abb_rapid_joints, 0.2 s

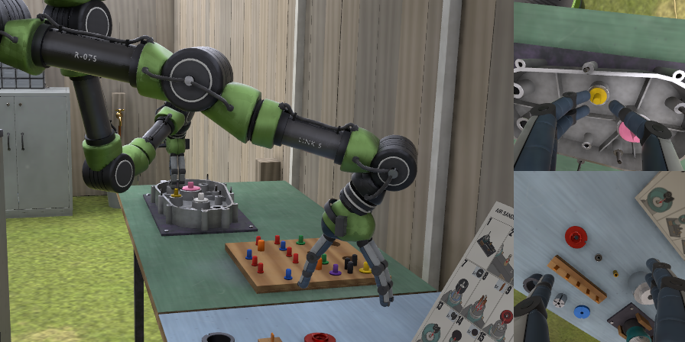R joints 3 72 3 11 -114 18, 706 -236 134, 0 -1 -100, 94 -34 0, 126, tips 0 -75 146, 12 74 147, -12 74 147. L joints 69 10 108 -24 -91 -142, 216 665 94, 2 -7 -100, -38 92 -8, 26, tips 0 22 145, 12 -21 147, -12 -21 146. Torso joints 655. Base. Camera 668 -1392 567, -10 97 -20, 99 11 3
T_ROB_R: MoveAbsJ [3.2,72.3,3.5,11.3,-114.1,17.8], vmax, fine, tool0;
T_ROB_R: g_MoveTo 126.1;
T_ROB_R: Set_thumb [0.0,-74.9,145.6];
T_ROB_R: Set_index [11.5,73.6,146.7];
T_ROB_R: Set_middle [-11.5,73.6,146.7];
T_ROB_L: MoveAbsJ [68.6,10.4,107.9,-24.0,-91.0,-142.5], vmax, fine, tool0;
T_ROB_L: g_MoveTo 25.6;
T_ROB_L: Set_thumb [0.0,21.8,145.4];
T_ROB_L: Set_index [11.5,-21.0,146.9];
T_ROB_L: Set_middle [-11.5,-20.6,146.4];
Set_torso [655.0];
Set_base [0.0,0.0,0.0];

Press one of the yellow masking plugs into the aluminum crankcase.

T_ROB_L: MoveAbsJ [68.6,9.8,107.5,-24.0,-90.1,-142.1], vmax, fine, tool0;
T_ROB_L: g_MoveTo 25.3;
T_ROB_L: Set_thumb [0.0,21.7,145.3];
T_ROB_L: Set_index [11.5,-21.2,146.9];
T_ROB_L: Set_middle [-11.5,-20.7,146.3];
